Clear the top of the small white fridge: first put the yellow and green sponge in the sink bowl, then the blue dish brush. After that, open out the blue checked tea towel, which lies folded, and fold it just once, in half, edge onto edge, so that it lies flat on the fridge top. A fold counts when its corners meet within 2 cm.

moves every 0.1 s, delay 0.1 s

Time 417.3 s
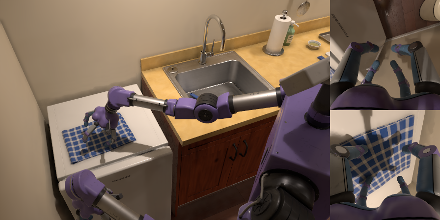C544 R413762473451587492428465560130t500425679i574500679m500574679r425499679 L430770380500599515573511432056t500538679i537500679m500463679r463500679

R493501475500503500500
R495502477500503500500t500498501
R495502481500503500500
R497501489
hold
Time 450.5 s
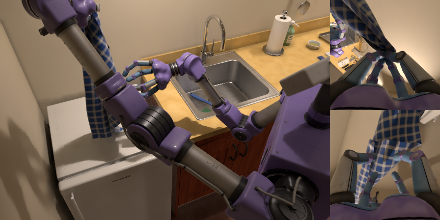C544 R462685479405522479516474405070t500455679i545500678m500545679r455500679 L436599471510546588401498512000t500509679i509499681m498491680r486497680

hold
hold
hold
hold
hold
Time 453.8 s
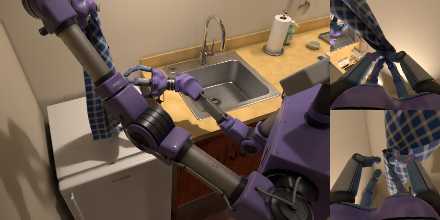C544 R457692491400496503500429429040t500470679i529500678m500529679r471500678 L436599471510546588401498512000t500509679i509499681m498491680r486497680

R487499500
R488499500
R488500500
R488500500
R488500500
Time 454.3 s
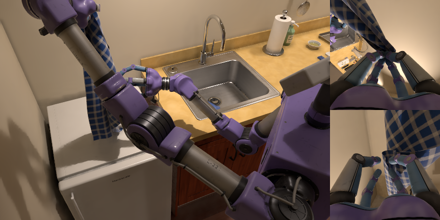C544 R449692491400496503500429429040t500470679i529500678m500529679r471500678 L436599471510546588401498512000t500509679i509499681m498491680r486497680

R489499500
R489499500
R490499500
R494500500
R498500500
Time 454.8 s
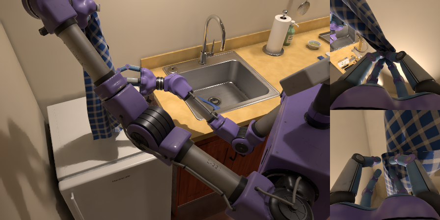C544 R444692491400496503500429429040t500470679i529500678m500529679r471500678 L436599471510546588401498512000t500509679i509499681m498491680r486497680

hold
hold
hold
hold
hold
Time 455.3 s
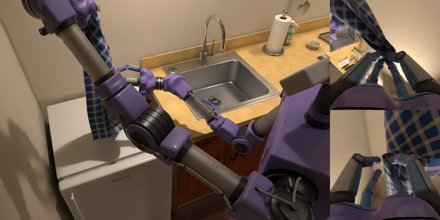C544 R444692491400496503500429429040t500470679i529500678m500529679r471500678 L436599471510546588401498512000t500509679i509499681m498491680r486497680

hold
hold
R499500500t500505500i496500500m500495500r504500500
R497500500
R497500500t500505500i496500500m500495500r504500500
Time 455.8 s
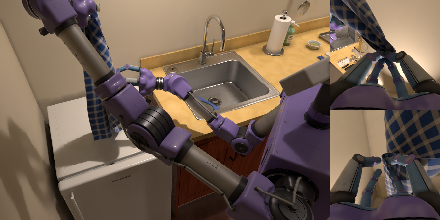C544 R444692491400496503500429429036t500473679i528500679m500528679r472500679 L436599471510546588401498512000t500509679i509499681m498491680r486497680

R497500500t500505500i496500500m500495500r505500500
Rt500505500i496500500m500495500
Rt500505500i495500500m500495500r505500500
Rt500505500i495500500m500495500r505500500
Rt500505500i495500500m500495500r505500500
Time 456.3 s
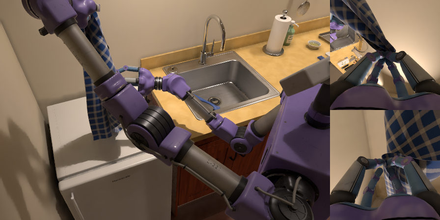C544 R443692491400496503500429429021t500480679i522500679m500520679r478500679 L436599471510546588401498512000t500509679i509499681m498491680r486497680

Rt500505500i495500500m500494500r505500500
Rt500505500i495500500m500494500r505500500
Rt500505500i495500500m500494500r505500500
Rt500506500i495500500m500494500r506500500
Rt500506500i494500500m500494500r506500500
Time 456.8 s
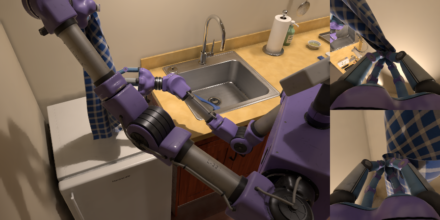C544 R443692491400496503500429429006t500487680i515501679m500513680r485500679 L436599471510546588401498512000t500509679i509499681m498491680r486497680

Rt500507499i493499499m500492500r507500499
Rt500509499i491499498m500490499r509500498
Rt500509499i496499498m499489498r511501500
Rt500505498m499494497r512501499
Rt500511495i485497493m499485494r513501492
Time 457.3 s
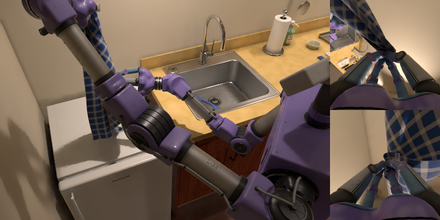C544 R443692491400496503500429429000t500492683i516503682m502511684r487499685 L436599471510546588401498512000t500509679i509499681m498491680r486497680

Rt500519490i473497485m498472485r525501482
Rt500527485i464498477m498461476r535501473
Rt500529483i462498474m498460474r537501472
hold
Rr536503474
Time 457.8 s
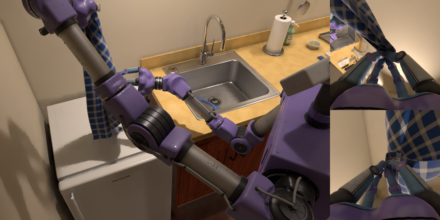C544 R443692492400497504500429429000t500491683i514502682m502507682r488497682 L436599471510546588401498512000t500509679i509499681m498491680r486497680

hold
hold
hold
hold
R499501500
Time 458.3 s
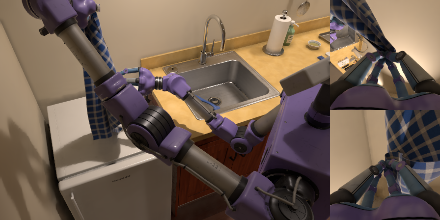C544 R443691491400497503500429429000t500489684i513502681m500506682r488495681 L436599471510546588401498512000t500509679i509499681m498491680r486497680

hold
hold
hold
hold
hold
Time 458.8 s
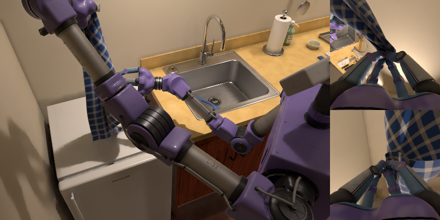C544 R443692491400496503500429429000t500489684i513503681m499506682r488495681 L436599471510546588401498512000t500509679i509499681m498491680r486497680

hold
hold
hold
hold
hold
hold
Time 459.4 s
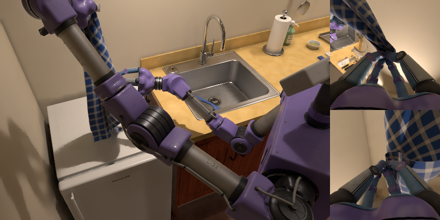C544 R443692491400496503500429429000t500489684i513503681m499506682r488495681 L436599471510546588401498512000t500509679i509499681m498491680r486497680

hold
hold
hold
R508496501503500498500 L499500498500499500500
R517492502507501495500 L497500496499498500500
R526488503509502493500 L496500493499498500500
